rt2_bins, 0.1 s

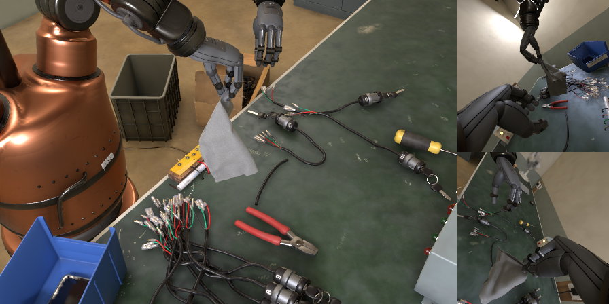R 512 127 285, 1 1 -100, 67 74 2, 0, tips 12 34 106, 18 43 106, 3 40 107, -11 38 102. L 465 300 239, 9 -40 -91, -67 65 -35, 27, tips 13 -20 104, 17 -59 105, 3 -59 105, -11 -60 102. Camera 933 -371 755, -47 55 -69, 79 61 -5

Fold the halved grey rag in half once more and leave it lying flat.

0 129 128 128 128 128 137 255 128 128 128 128 128 128 128 128 128 128 128 128 128 125 130 135 119 121 170 128 128 128 128 128 128 128 128 128 128 128 128
